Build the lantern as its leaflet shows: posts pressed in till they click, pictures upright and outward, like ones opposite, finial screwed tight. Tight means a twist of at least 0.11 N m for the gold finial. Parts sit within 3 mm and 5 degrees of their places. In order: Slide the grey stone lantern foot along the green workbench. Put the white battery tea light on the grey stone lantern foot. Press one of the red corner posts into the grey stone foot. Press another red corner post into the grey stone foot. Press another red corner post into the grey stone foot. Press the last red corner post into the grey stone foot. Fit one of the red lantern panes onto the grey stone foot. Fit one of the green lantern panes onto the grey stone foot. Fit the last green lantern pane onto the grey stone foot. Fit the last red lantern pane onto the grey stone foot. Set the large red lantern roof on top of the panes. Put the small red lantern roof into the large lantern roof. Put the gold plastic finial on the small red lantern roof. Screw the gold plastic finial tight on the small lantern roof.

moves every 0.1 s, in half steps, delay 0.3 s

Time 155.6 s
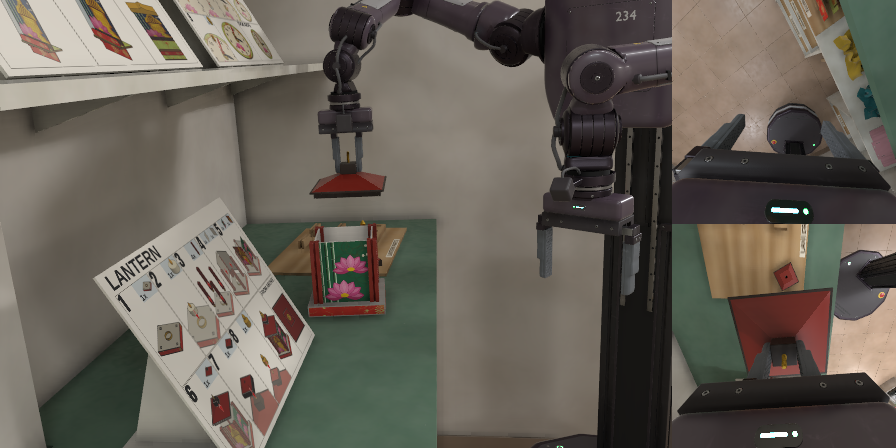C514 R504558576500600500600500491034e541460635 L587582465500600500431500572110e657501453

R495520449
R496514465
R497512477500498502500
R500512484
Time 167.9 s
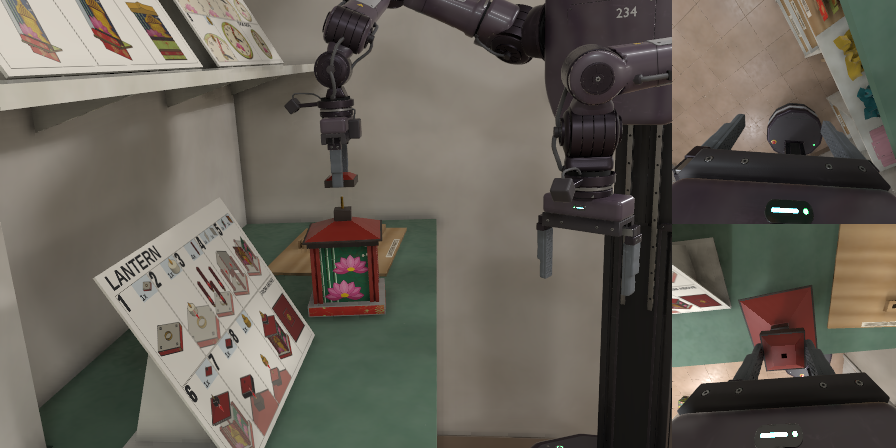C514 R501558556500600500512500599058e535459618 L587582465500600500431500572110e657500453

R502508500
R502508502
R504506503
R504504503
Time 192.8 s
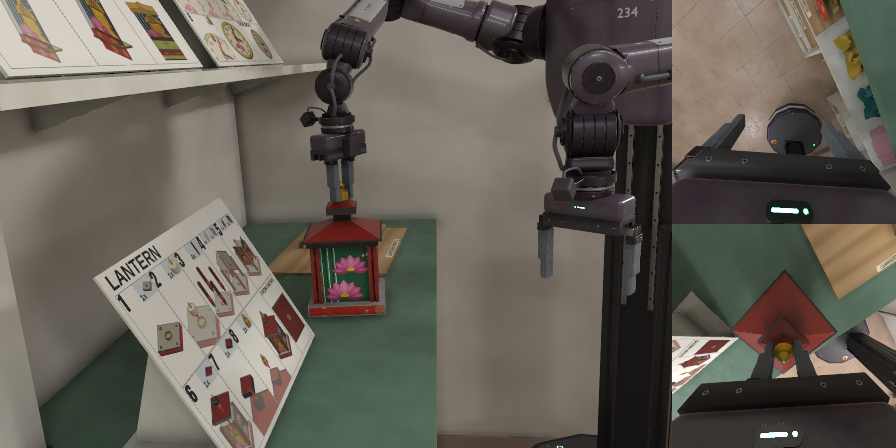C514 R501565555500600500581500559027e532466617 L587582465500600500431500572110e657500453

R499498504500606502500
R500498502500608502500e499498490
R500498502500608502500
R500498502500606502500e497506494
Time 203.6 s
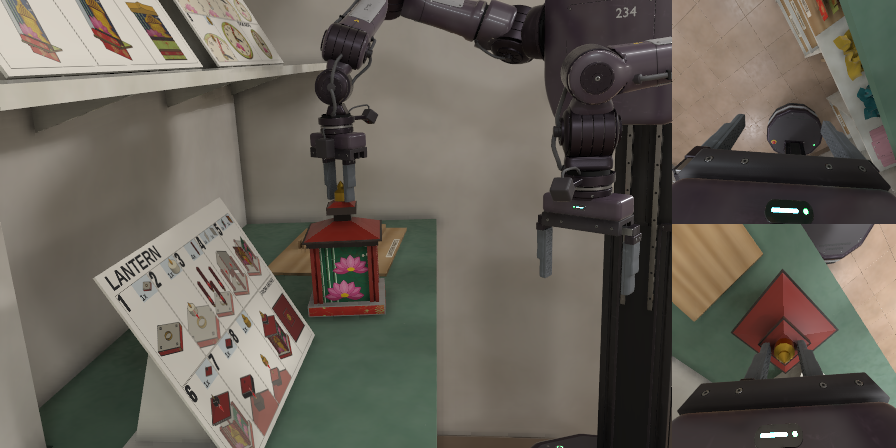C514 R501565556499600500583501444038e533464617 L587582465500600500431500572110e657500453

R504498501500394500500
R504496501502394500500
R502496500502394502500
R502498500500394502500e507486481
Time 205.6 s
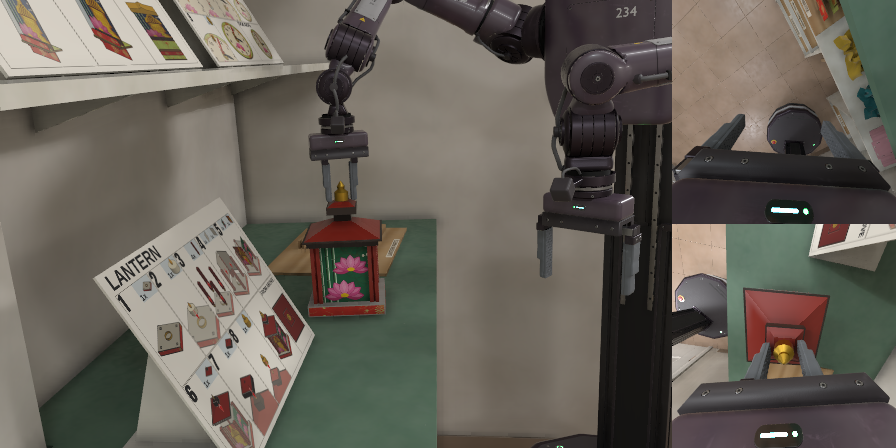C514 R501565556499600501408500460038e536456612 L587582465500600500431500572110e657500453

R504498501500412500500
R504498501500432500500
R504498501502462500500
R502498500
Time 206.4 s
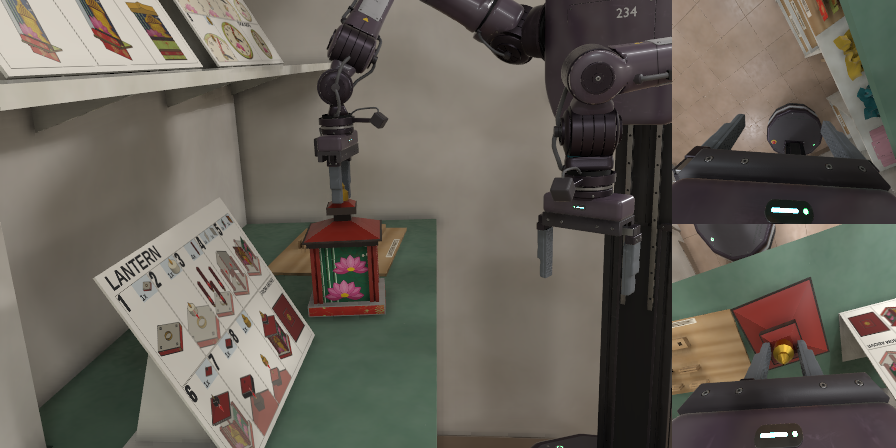C514 R501565555499600501467500406038e538452608 L587582465500600500431500572110e657500453

hold
hold
hold
hold
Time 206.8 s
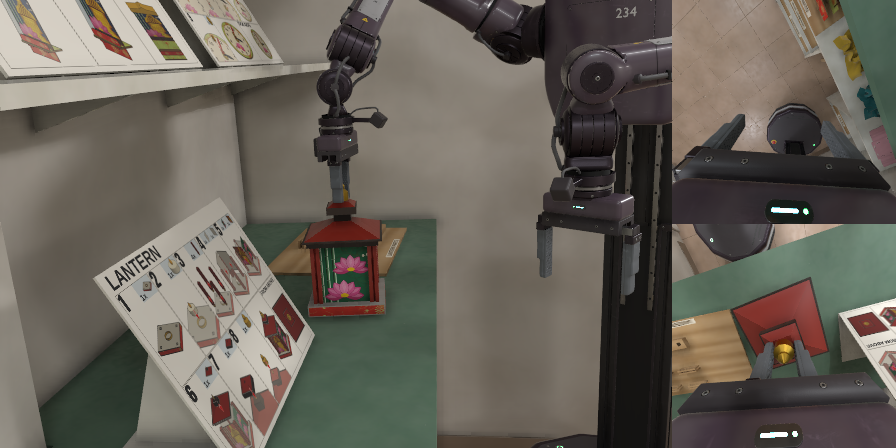C514 R501565556500600500467500405027e538452609 L587582465500600500431500572110e657500453

hold
R502500500500506500500
R502500502500528500500
R502498502500554500500e489520507
R502498502500580500500
R502498502500598500500
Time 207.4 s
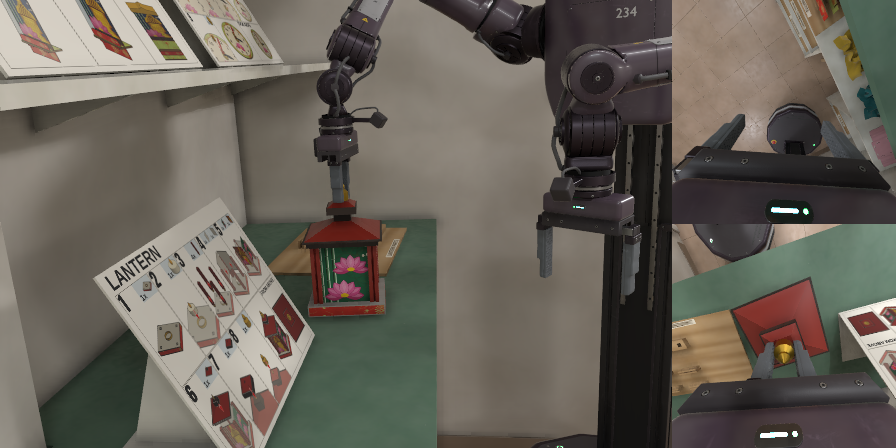C514 R501565556500600500459500409027e538453609 L587582465500600500431500572110e657500453

R502498500500604500500
R502498500500606502500
R502498500500606502500e487528508
R502498500500606500500
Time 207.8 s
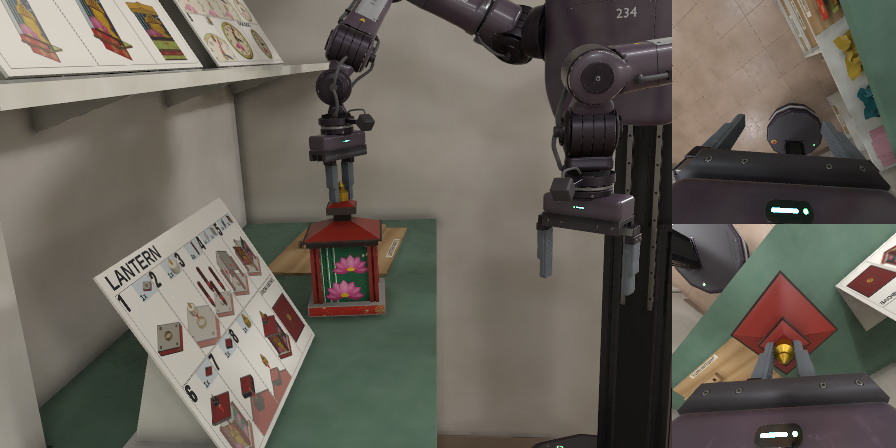C514 R501565556500600500410500456027e535458613 L587582465500600500431500572110e657500453

R502498500498606502500
R502498502500602502500
R502498502500576500500
R502498500500550502500
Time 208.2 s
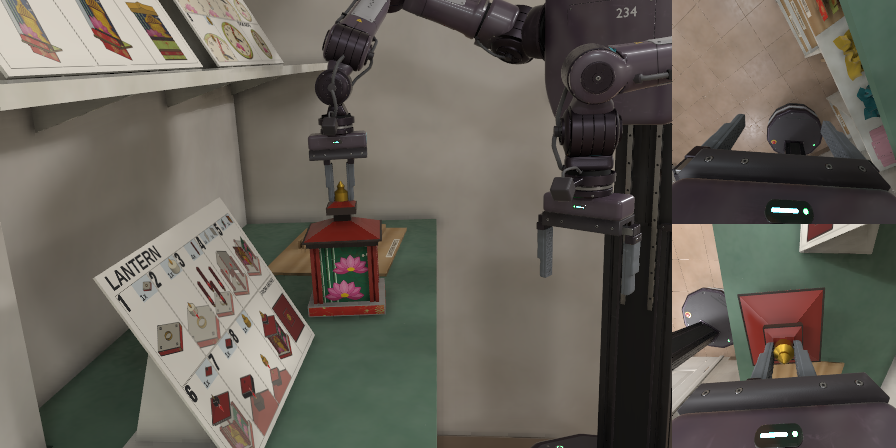C514 R501565556500600500406500534027e533463616 L587582465500600500431500572110e657500453

R502498500500538502500
R500498502500536502500e494512497
R500498502500536502500
R502498500500536502500
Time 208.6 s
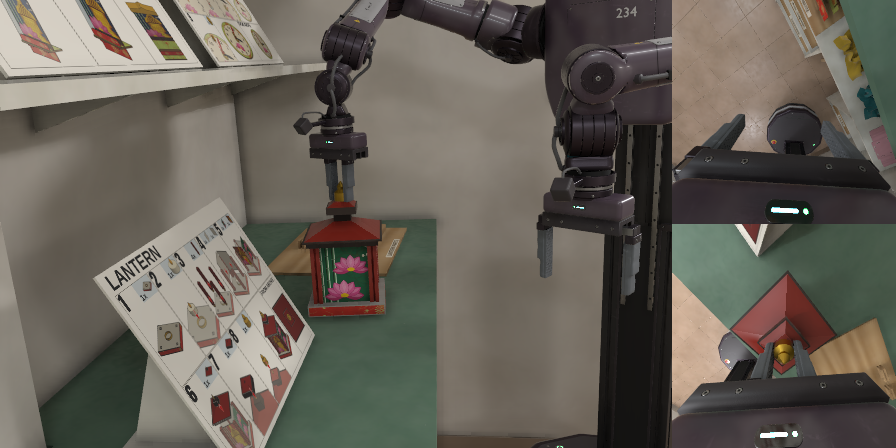C514 R501566556500600500428500570027e533465617 L587582465500600500431500572110e657500453

R500498500500536502500
R500498502500534500500e502492486
R500498502500534502500
R500498502500536502500
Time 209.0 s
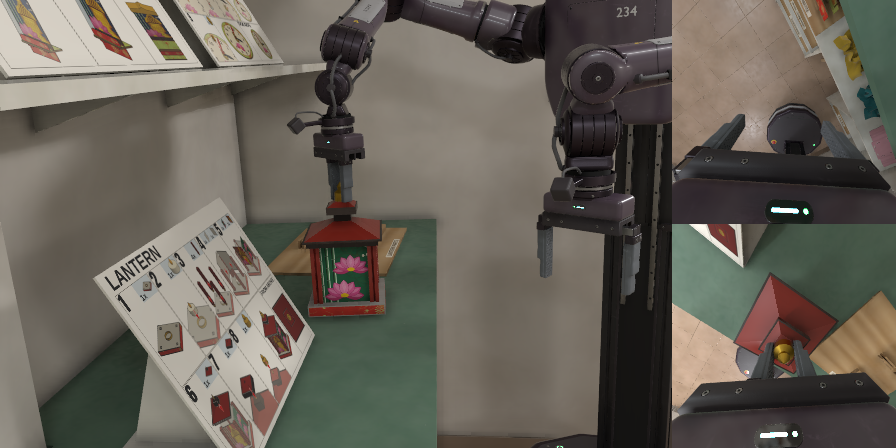C514 R501565556500600500450500586027e532466618 L587582465500600500431500572110e657500453

R500498502500536502500
R500498502500536502500
R500498500500536502500
R502498500500536502500e500494486
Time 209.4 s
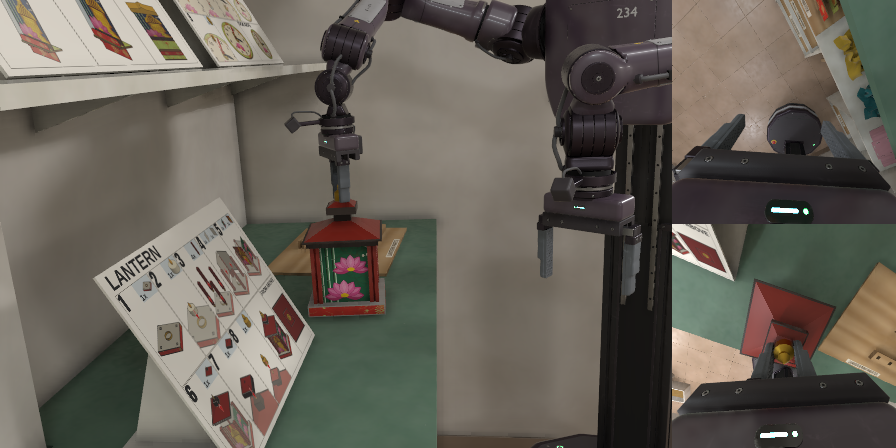C514 R501565556500600500474500597027e532466618 L587582465500600500431500572110e657500453

R502498500500536502500
R502498500500534500500
R502498502500534500500
R502498502500540502500
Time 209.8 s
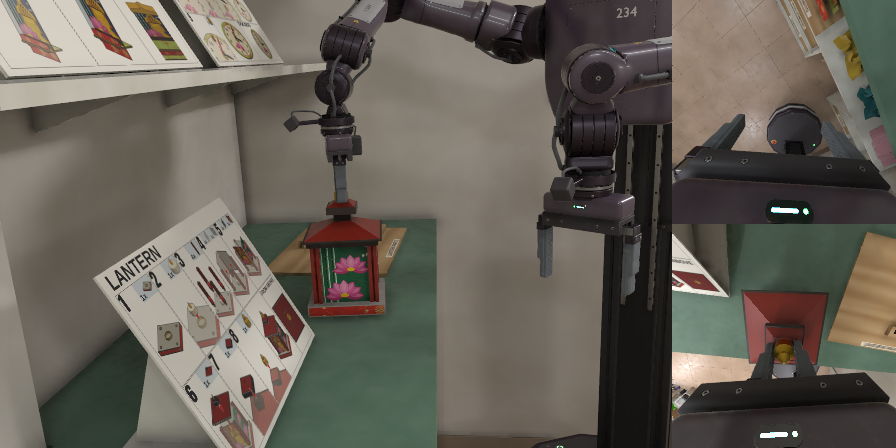C514 R501565556500600500505500600027e532465617 L587582465500600500431500572110e657500453

R502500500500566502500e499498490
R500500500500588500500
R502498500500574500500
R502498502500550502500e499500492
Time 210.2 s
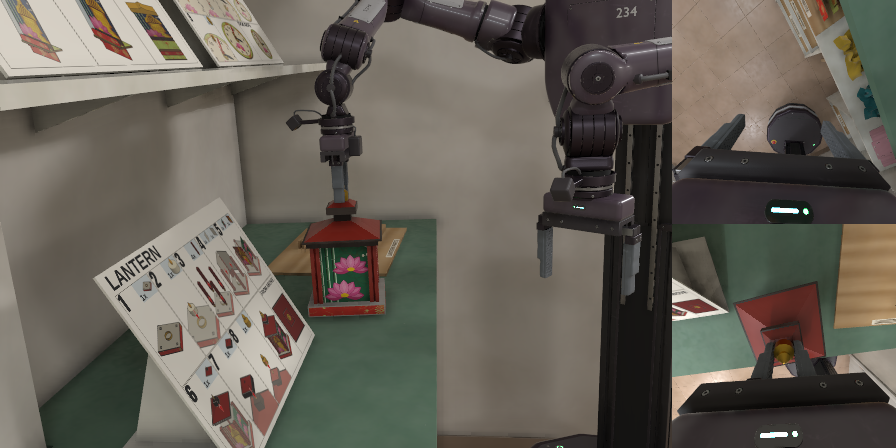C514 R501566556500600500532500595027e532466617 L587582465500600500431500572110e657500453

R502498502500538502500e503488490
R502498502500536502500
R502498502500536502500
R500498502500540500500
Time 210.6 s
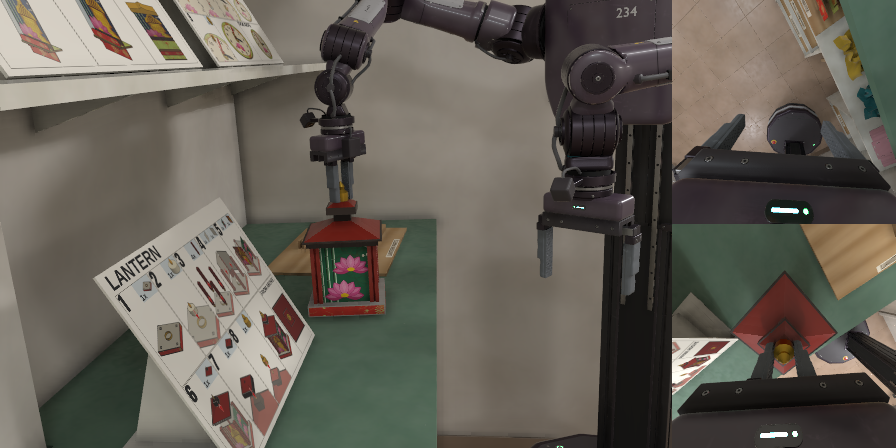C514 R501566556500600500573500568027e532465617 L587582465500600500431500572110e657500453

R502498500498566500500e499502494
R502500500498592502500
R502500500500604502500e499498492
R502500500500602502500
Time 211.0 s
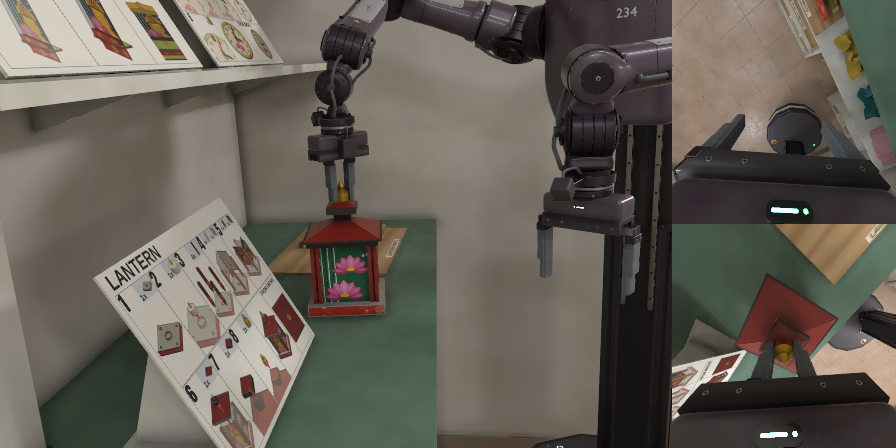C514 R501565556500600500594500534027e532466617 L587582465500600500431500572110e657500453

R502500500500578502500
R502498502500550502500
R502500502500538502500
R502500502500536502500e502492488
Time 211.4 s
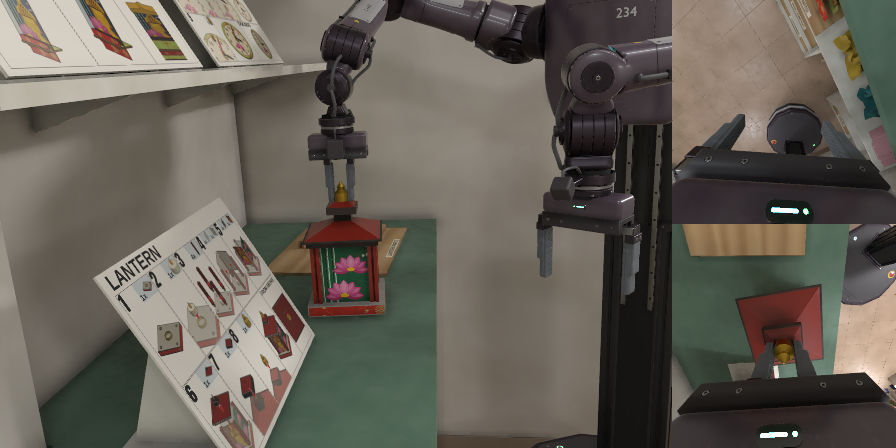C514 R501566556500600500595500470027e532466618 L587582465500600500431500572110e657500453

R502498502500536502500
R502498502500540502500
R502498502500566500500
R502498502500588500500
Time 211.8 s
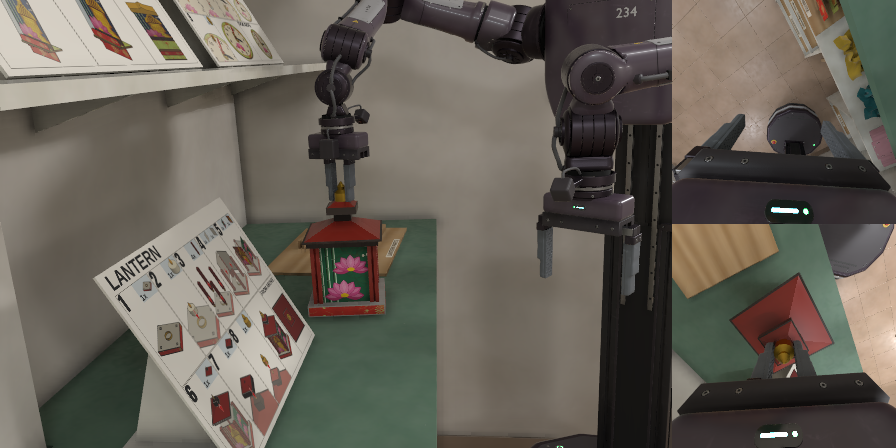C514 R501565556500600500582500443027e532466618 L587582465500600500431500572110e657500453

R502498502500584502500
R502498500500568502500e500494486
R502498500500540502500
hold
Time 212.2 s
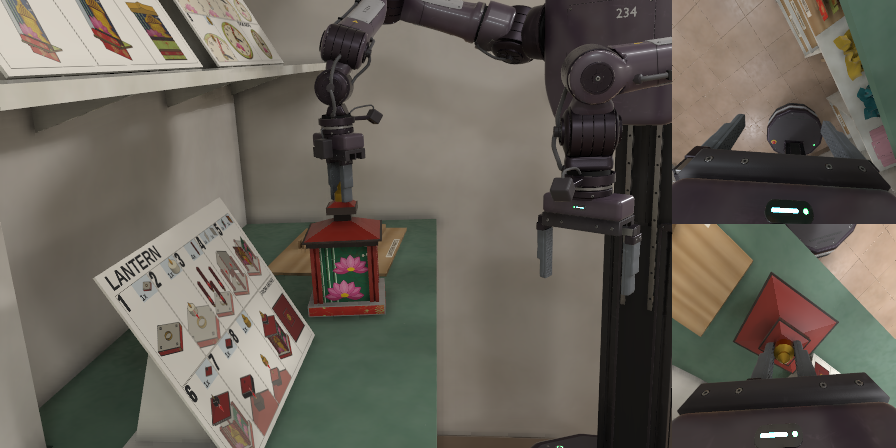C514 R501566556500600500543500410027e532468619 L587582465500600500431500572110e657500453

hold
R502498502500500500514
R502498502500500500511
hold
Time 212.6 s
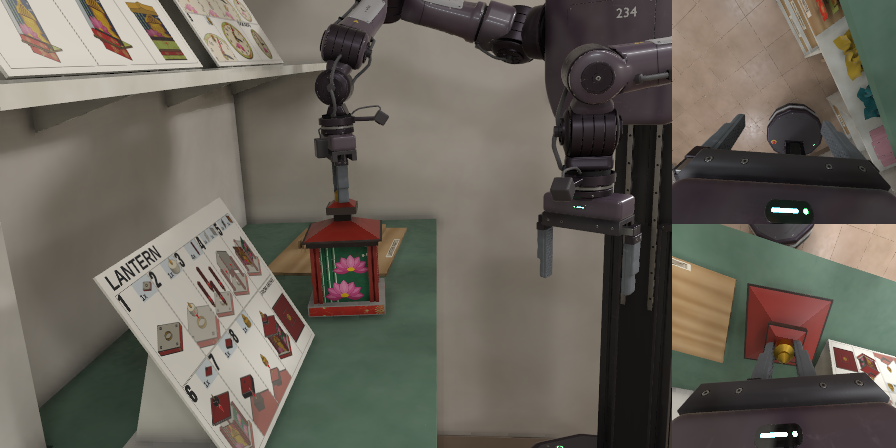C514 R501566556499600500520500402027e532467618 L587582465500600500431500572110e657500453

hold
hold
hold
R504498501500496502500
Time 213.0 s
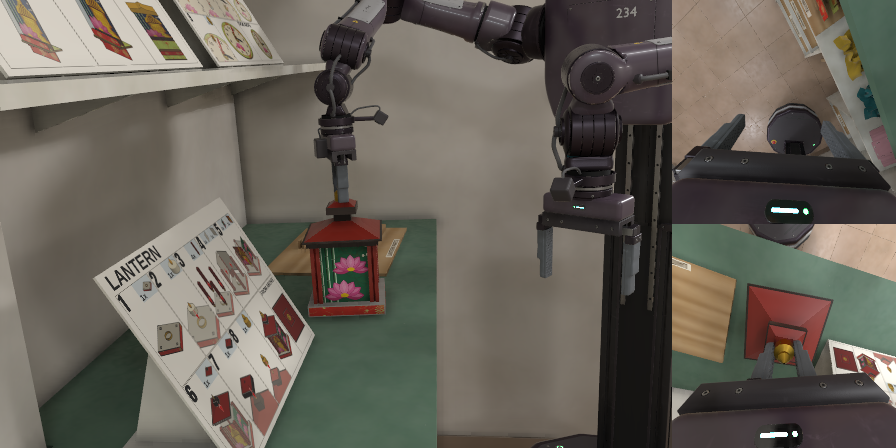C514 R501565556500600500520500402035e532467618 L587582465500600500431500572110e657500453

R504498501500474502500
R504498501500446500500
R504498501502420500500
R502498498502404500500
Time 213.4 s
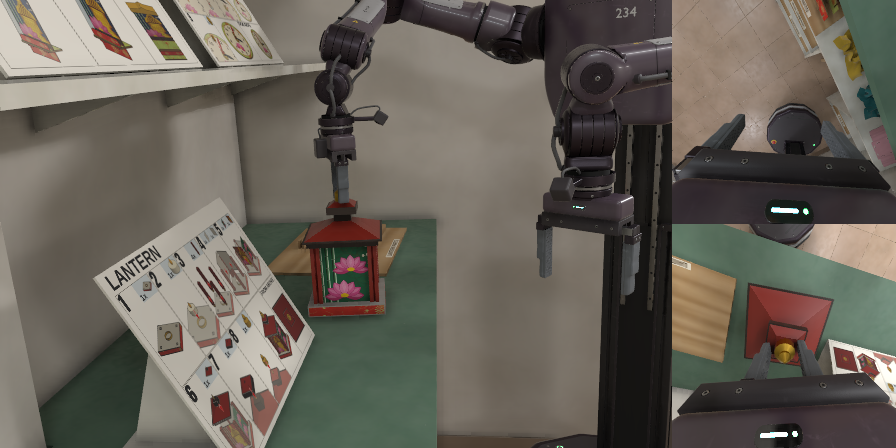C514 R501565556499600500524500403038e532466618 L586582465500600500431500572110e657500453

R502498500502398500500
R504498501500394500500
R504498501500394500500
R502500502500394500500
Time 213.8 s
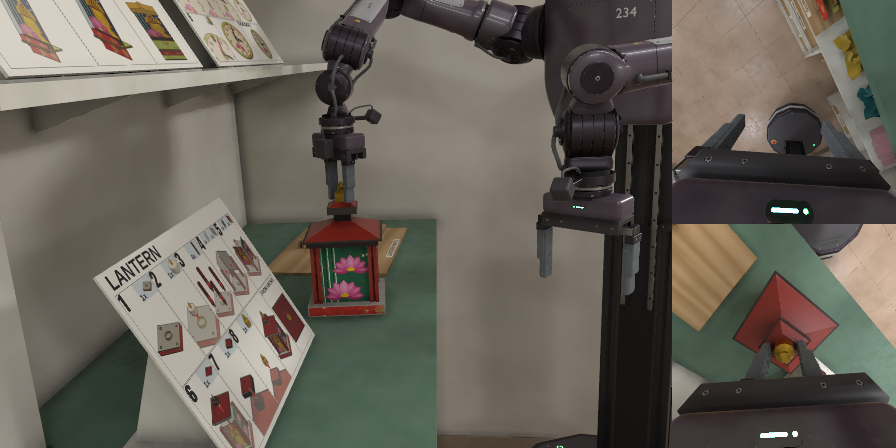C514 R501565556499600500582501443038e533462616 L587582465500600500431500572110e657500453

R502498500500394500500
R502498500500396500500
R502498500502396500500e502492484
R502500502500394502500e497504492
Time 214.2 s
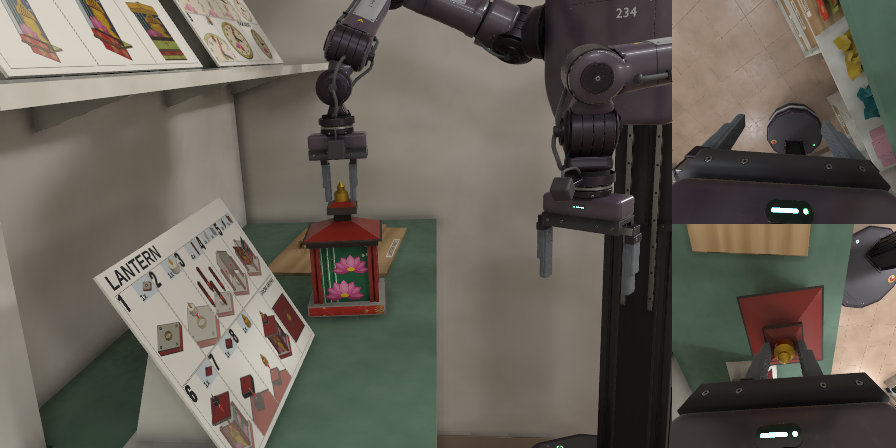C514 R501566556500600500599500511038e535458613 L587582465500600500431500572110e657500453

R502500502500394500500e499502492
R502498502502396500500e497504492
R502498500500396500500e497504492
R502498500500394500500e499502492
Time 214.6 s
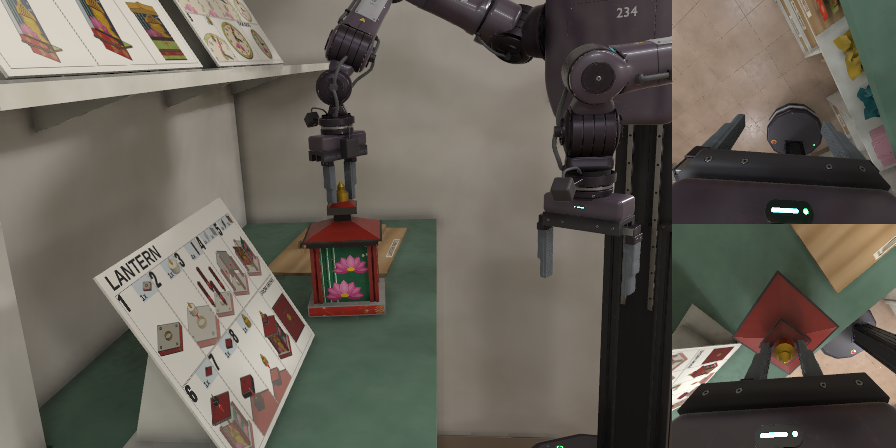C514 R501565556500600500561500579038e536456612 L587582465500600500431500572110e657500453

R502498500500394502500e499502494
R504498501500394502500e499500492
R504498501500394500500e497504494
R504498503502396500500e497504490
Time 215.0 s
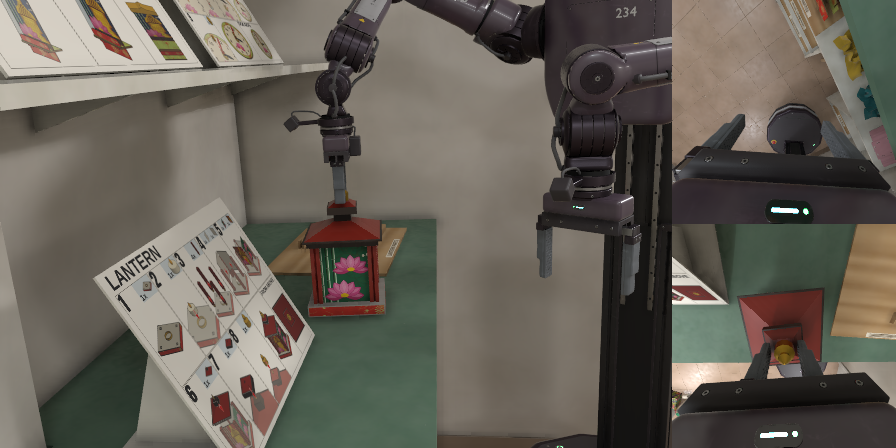C514 R501566556500600500486500599038e536456612 L586582465500600500431500572110e657500453

R502498502500394500500e499502492
R502498502500394500500e497504492
R502498500500396500500e497502490
R504498501502398500500e497506492
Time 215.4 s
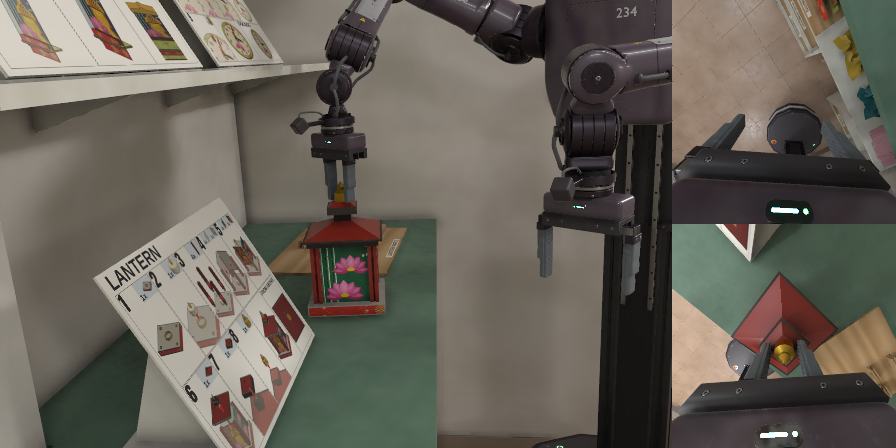C514 R501565556499600500419499559038e536456612 L587582465500600500431500572110e657500453

R504500503502412500500
R504500503500432500500
R502498502500462500500
hold
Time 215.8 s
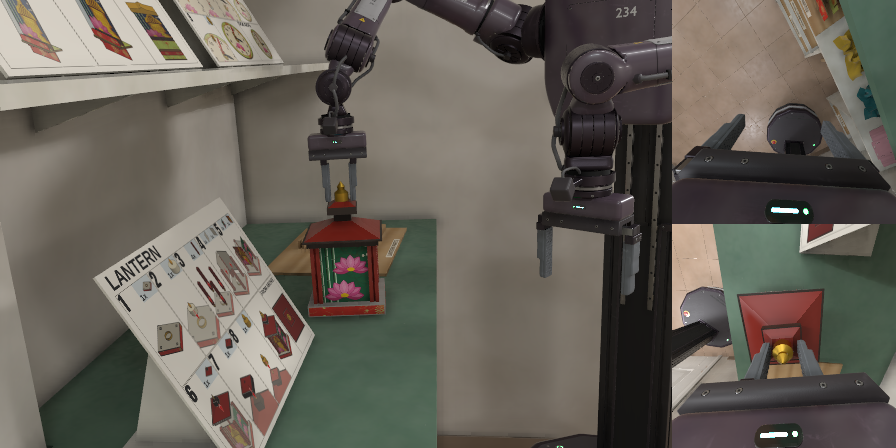C514 R501566556499600501401499485038e536456612 L587582465500600500431500572110e657500453

hold
R502500502500500500462
hold
hold
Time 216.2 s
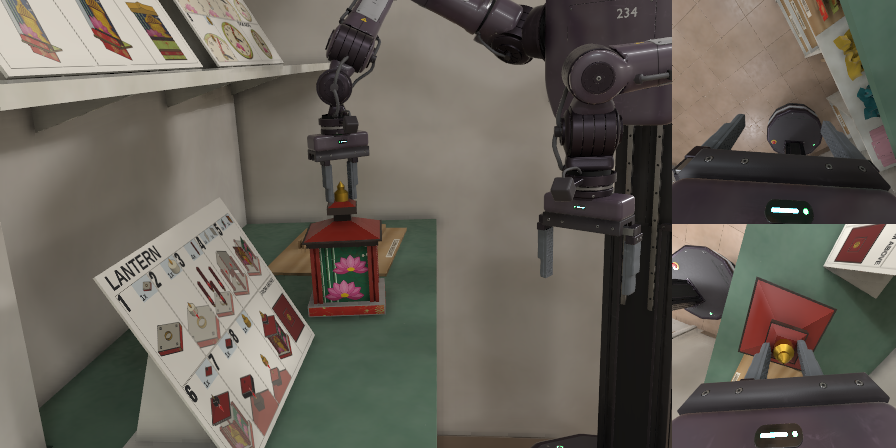C514 R501566556500600500407500462038e537455611 L587582465500600500431500572110e657500453

hold
hold
hold
hold
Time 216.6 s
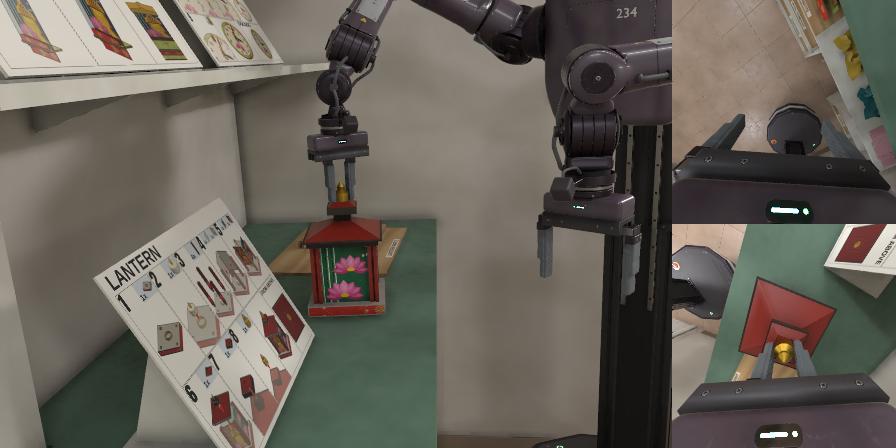C514 R501566556500600501407500462027e537455611 L587582465500600500431500572110e657500453

R502500500
R502500500500504502500
R502500500500526502500
R502500500500552502500e489520505
R502500500500578502500
R502500500500596502500
R502500500500602502500
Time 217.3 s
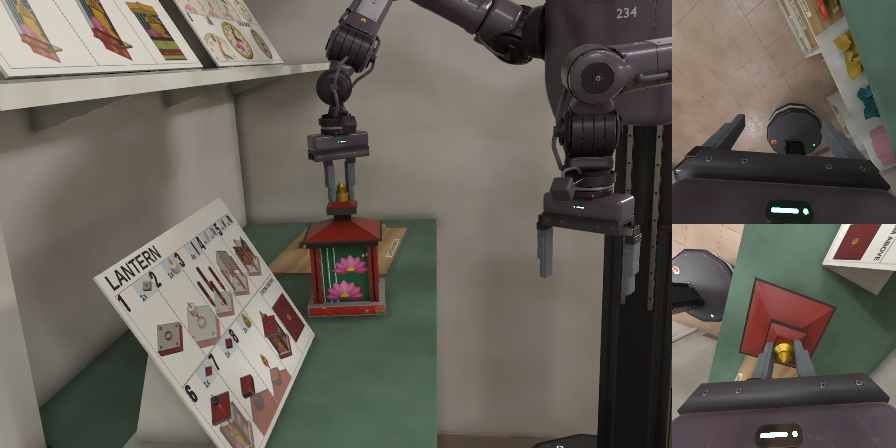C514 R501566556500600501403500475027e536457612 L587582465500600500431500572110e657500453

R502500500500602502500
R500500500500602502500
R500500500500602502500e489526507
R500500500500602502500
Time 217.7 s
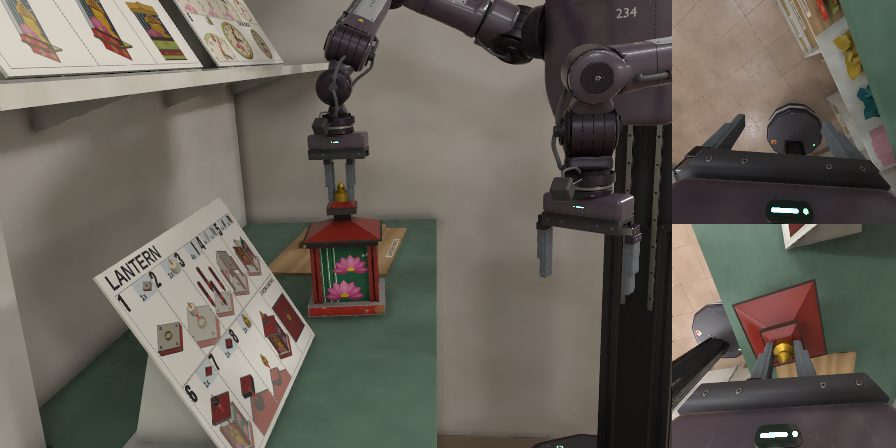C514 R501565556500600500415500552027e534461615 L587582465500600500431500572110e657500453

R500500502500602502500
R500500502500602502500e497506496
R500500502500602502500
R500500502500602502500e499502492
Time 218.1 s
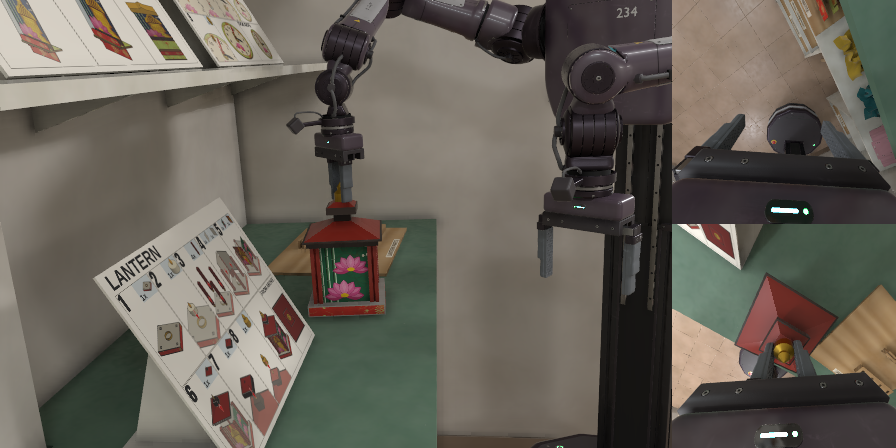C514 R501566556500600500475500597027e532465617 L587582465500600500431500572110e657500453

R500500502500600502500
R500500502500586502500
R500500502500570502500e499496490
R502500502500558502500
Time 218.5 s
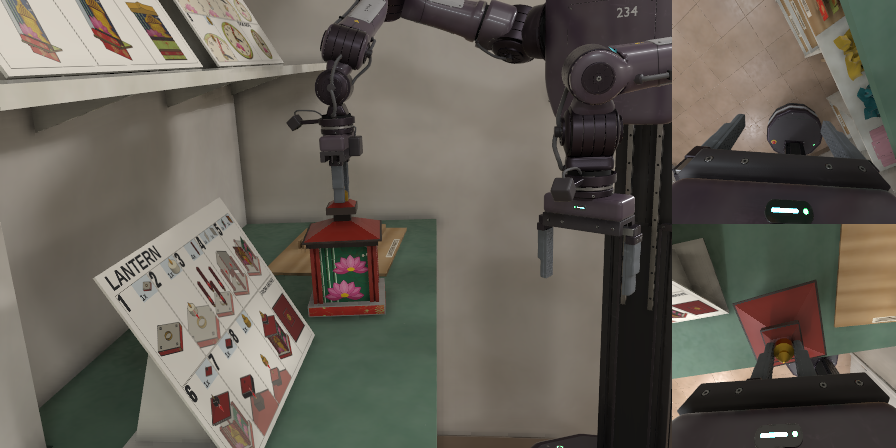C514 R501566556500600500549500587027e532466617 L587582465500600500431500572110e657500453

R502500502500552502500e499498490
R502500502500550502500
R502500502500550502500
R502500502500550500500e499496490
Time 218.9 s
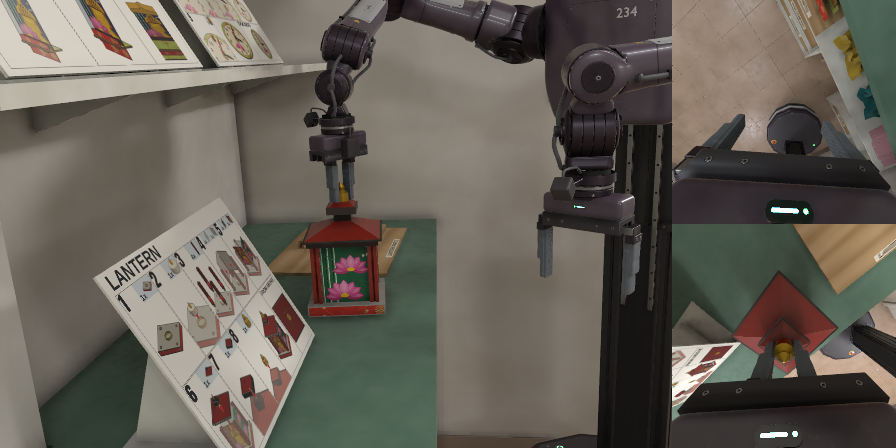C514 R501566556500600500581500559027e532466617 L587582465500600500431500572110e657500453

R502500502500550500500
R502500502500550502500
R502500502500550502500
R502500502500550502500e499500492
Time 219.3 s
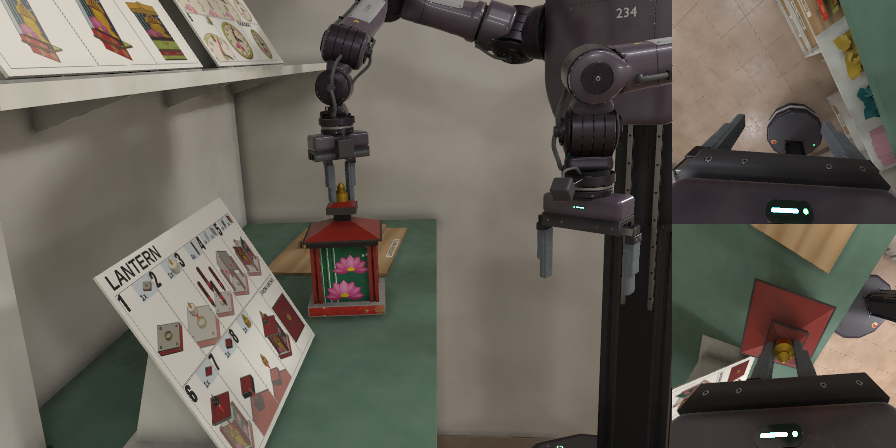C514 R501566556500600500597500525027e532466617 L587582465500600500431500572110e657500453

R502498502500550502500e502492488
R502498502500550502500
R502498502500550502500
R502500502500552500500
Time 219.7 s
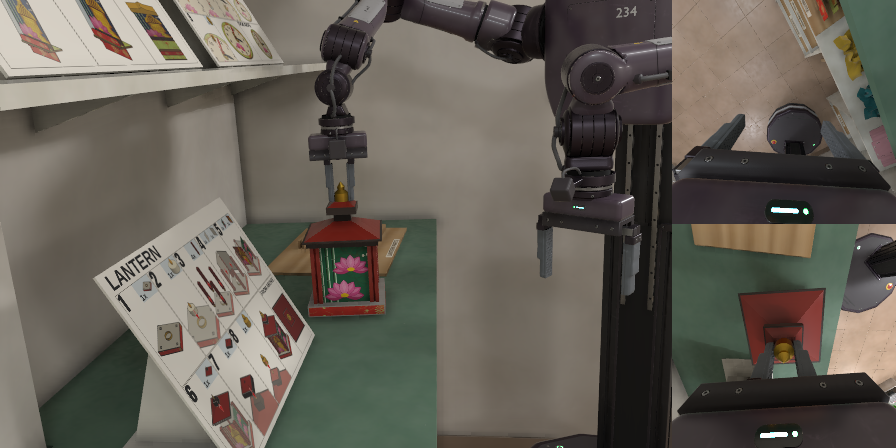C514 R501566556500600500598500482027e532466617 L587582465500600500431500572110e657500453

R502498500500496500500
hold
hold
hold
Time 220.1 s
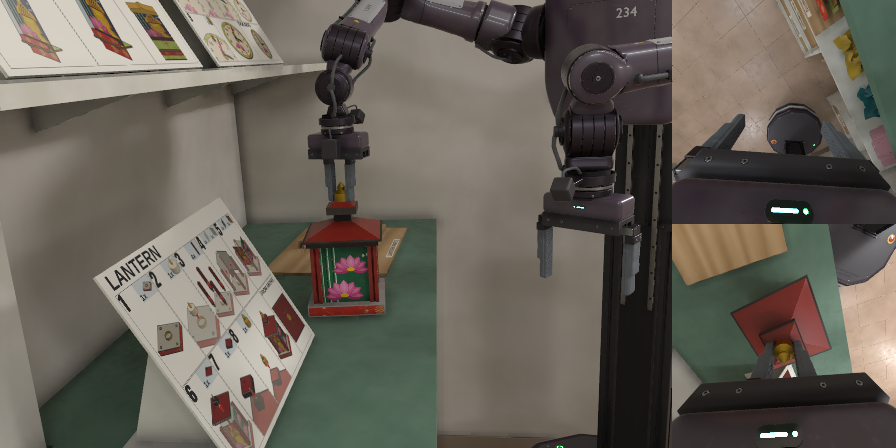C514 R501566556500600500592500461027e532466618 L587582465500600500431500572110e657500453

hold
R502498502500504500500
R502498502500512500500
R502498502500510500500
hold
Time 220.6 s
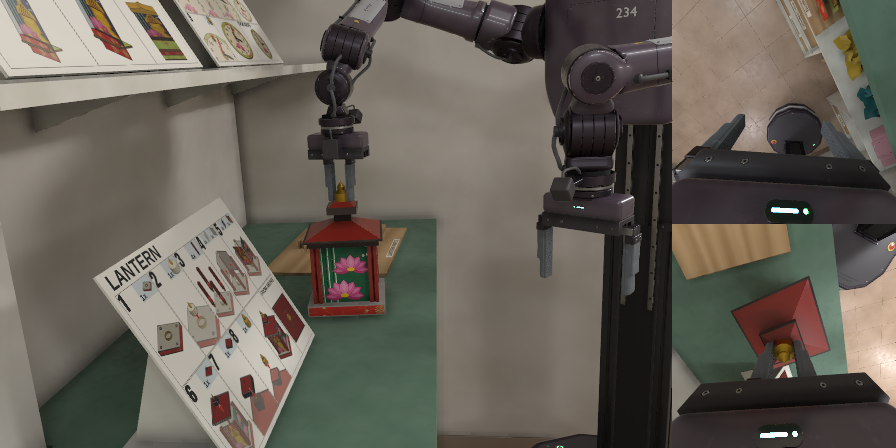C514 R501566556500600500593500464027e532466617 L587582465500600500431500572110e657500453

R502498500
hold
hold
R502498502500502502518
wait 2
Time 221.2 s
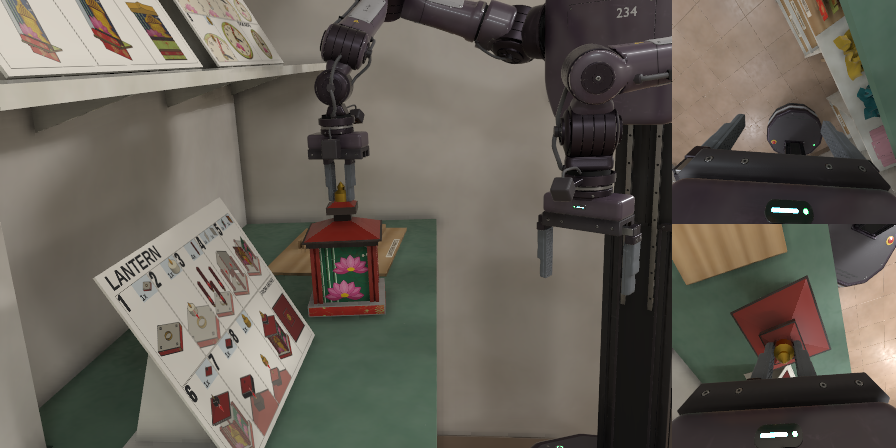C514 R501565556500600500592500461027e532466617 L587582465500600500431500572110e657500453

hold
hold
hold
R504490499
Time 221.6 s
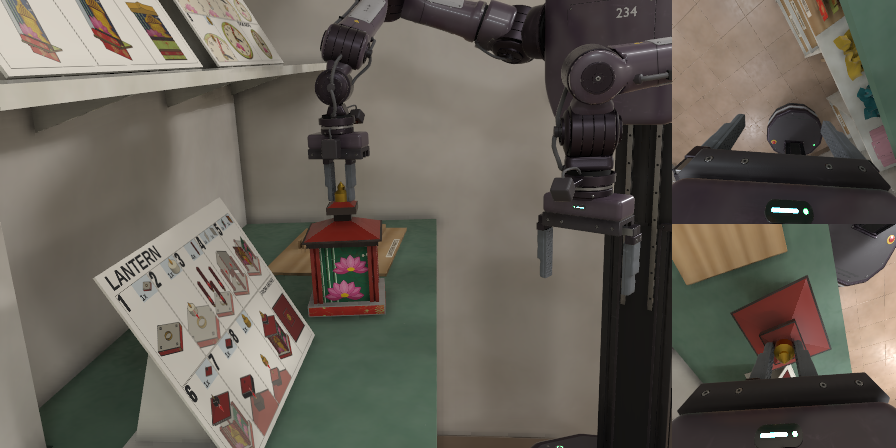C514 R501565556499600500592500460044e532466618 L587582465500600500431500572110e657500453

R504476499
R506460499
R510448501e511472495
R520450499e513468494
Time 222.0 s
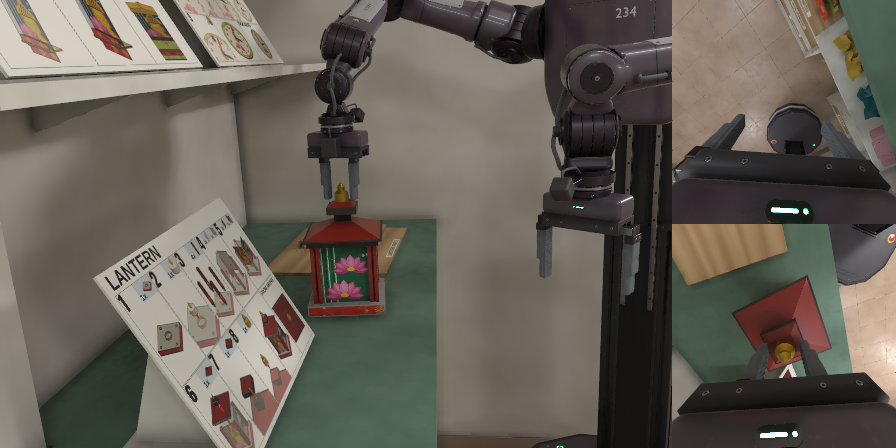C514 R501563556499600500592501460045e533465618 L586582465500600500431500572110e657500453

R537460497
R557474493
R578488490
R586500491
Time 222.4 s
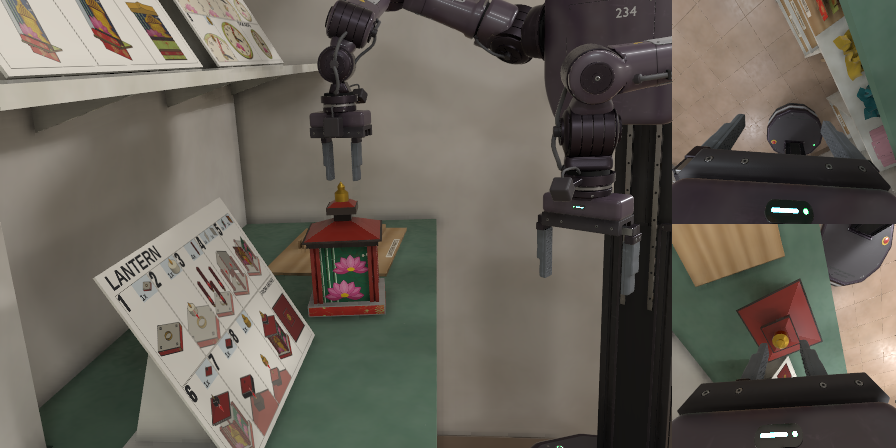C514 R506553555499600500592501460045e535459620 L587582465500600500431500572110e657500453

R582506493
R568506493
R553502495
R539498495
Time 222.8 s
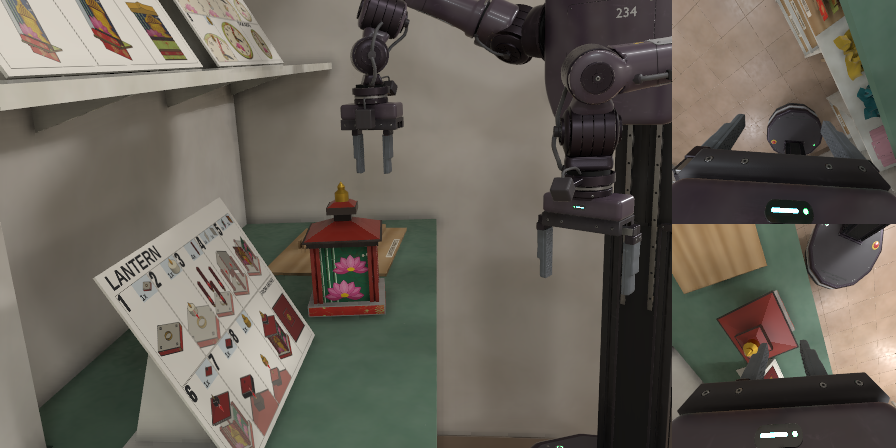C514 R522553553499600500592501460045e536459622 L587582465500600500431500572110e657500453

R525496497
R514498500
hold
hold
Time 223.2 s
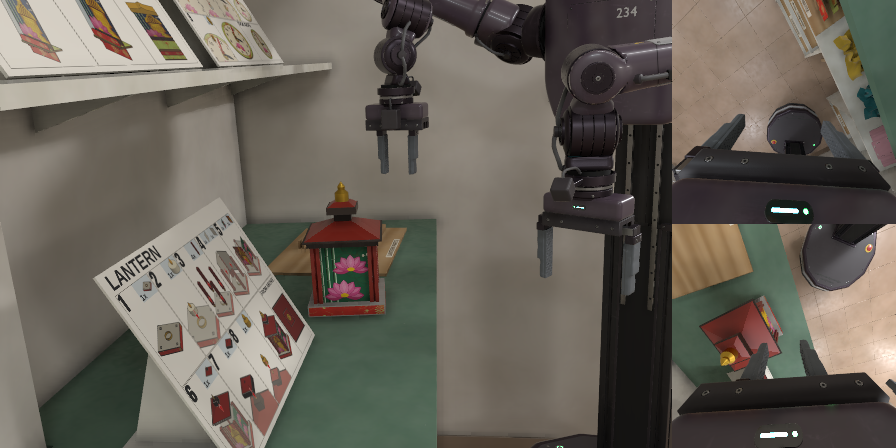C514 R530553552499600500592501460045e537458622 L587582465500600500431500572110e657500453

R502498500
hold
hold
hold
